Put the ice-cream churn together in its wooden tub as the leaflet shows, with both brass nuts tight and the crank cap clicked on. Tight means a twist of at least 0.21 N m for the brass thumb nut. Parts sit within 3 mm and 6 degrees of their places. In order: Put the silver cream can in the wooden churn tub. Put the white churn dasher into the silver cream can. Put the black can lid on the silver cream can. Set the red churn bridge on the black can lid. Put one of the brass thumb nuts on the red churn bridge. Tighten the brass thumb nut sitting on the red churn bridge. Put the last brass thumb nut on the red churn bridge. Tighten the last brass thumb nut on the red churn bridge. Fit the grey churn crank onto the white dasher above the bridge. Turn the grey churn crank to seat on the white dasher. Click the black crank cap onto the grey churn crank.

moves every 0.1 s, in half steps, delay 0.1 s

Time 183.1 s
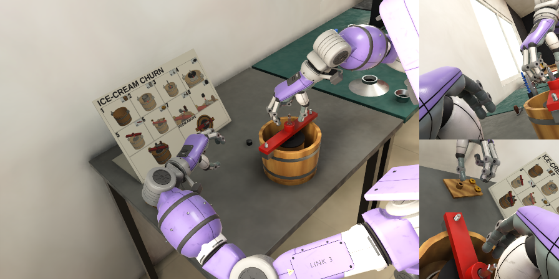C537 R534644456500600504400500507047t515516624i524577625m507578625r490540566e620622485 L480654435545572553482566427047t515484624i524422625m506422625r490460566e498660342

R505440507500504500500 L476498505488474508500
R511462526500510500500 L476498505488474508500
R523482546500518500500 L478498504488474508500
R527498557500522500500 L476498505486474506500
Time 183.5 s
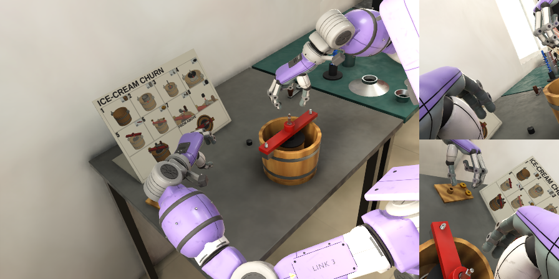C537 R536636461500600504401500515047t515516624i524577625m507578625r490540566e623618485 L475654436531579553493557418047t515484624i524422625m506422625r490460566e498657338

R527506557500522500500 L476498505486474506500
R525510555499522499500 L475500504487474505500
R527510554499524499500 L476498505487476505500
R528512558500524500500 L476498505485474505500
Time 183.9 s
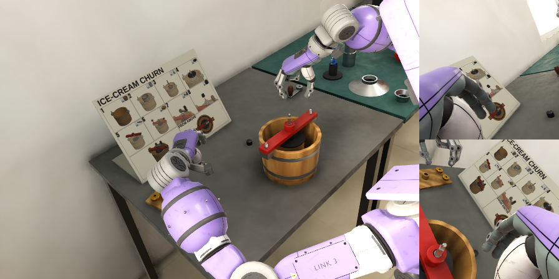C537 R542637473501600503405500532047t515516624i524577625m507578625r490540566e630619487 L469654437519585549507549413047t515484624i524422625m506422625r490460566e497653336

R530512560500522500500 L479498505485474505500
R528512558500522500500 L479498505486476503500e496478502
R527510557500524500500 L478498507486476503500e496478504
R527510557500522500500 L475498507486476503500
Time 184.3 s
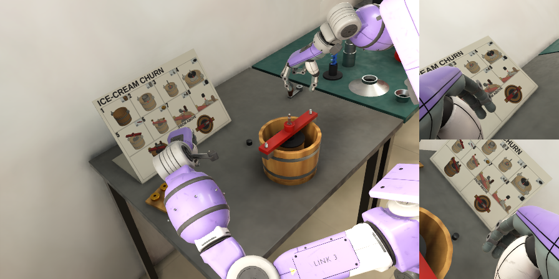C537 R548640485501600502412500547047t515516624i524577625m507578625r490540566e637621489 L464654438508590542522539411047t515484624i524422625m506422625r490460566e496648336

R525512558499522501500 L473498505485476502500
R527512557499522501500 L473498508485476502500
R528510558500524500500 L473500508486474501500
R530510557500524500500 L473504508486476501500
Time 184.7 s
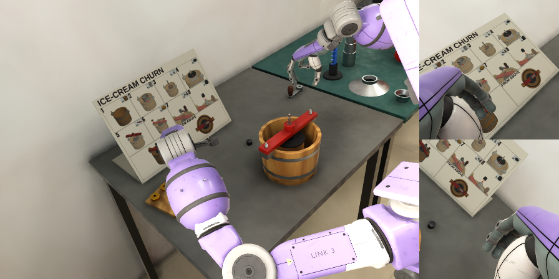C537 R555642499501600501422500563047t515516624i524577625m507578625r490540566e642623490 L457654439500595531540529413047t515484624i524422625m506422625r490460566e495646341

R527510557500522500500 L472506510484476499500
R527512560500522500500 L471510511484476499500
R527512560500522500500 L469518510484478499500
R528512558500522500500 L465528509484478499500
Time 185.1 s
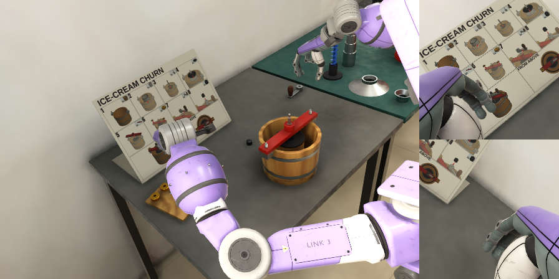C537 R560644510501600500432500573047t515516624i524577625m507578625r490540566e646624490 L451656441497598521553520418047t515484624i524422625m506422625r490460566e494644348

R530510557501522501500e516500501 L462538509484476496500
R528512558501524501500e517498499 L462546509484476496500
R527514557500522500500 L464550507484478496500
R527514557500522500500 L461550510486478495500
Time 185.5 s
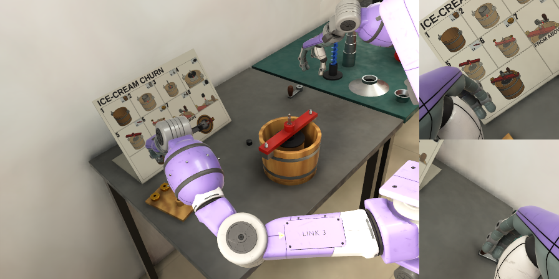C537 R566647523500600500445500584047t515516624i524577625m507578625r490540566e649625490 L443665442497600509567509426047t515484624i524422625m506422625r490460566e494644357

R525512555500522500500 L461550510486480495500
R521508546501518501500 L468542509489482498500
R516506530501512501500 L479528505493488499500
R509502517500508500500 L487514502496494499500
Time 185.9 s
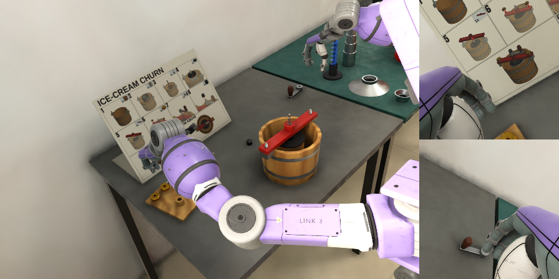C537 R570649532500600500457500590047t515516624i524577625m507578625r490540566e650626490 L437674443500600501576500435047t515484624i524422625m506422625r490460566e496644367

hold
hold
hold
hold
L500510500t500499500i500502500m500502500
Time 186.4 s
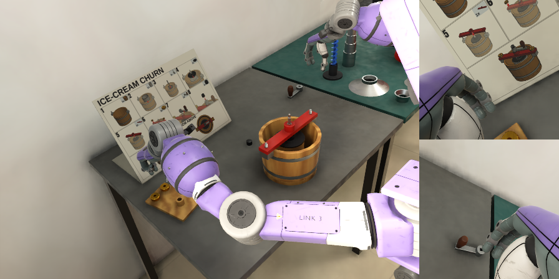C537 R571649533500600500458500591047t515516624i524577625m507578625r490540566e650626490 L436675443500600500576500435047t515484624i524422625m506422625r490460566e496643368

L500520500t500495500
L499530501t500499500
L499536501t500496500m500501500
L500540500t500501500
